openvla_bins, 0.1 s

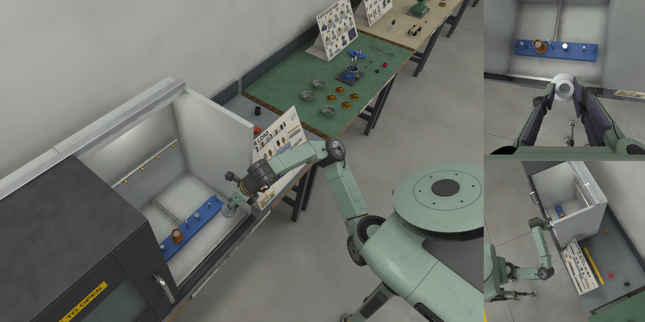R -38 159 1185, -40 49 77, 54 -55 63, 30. Base. Camera 1283, 0 -64 -76

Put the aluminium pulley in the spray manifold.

112 137 129 129 128 125 0 128 128 128
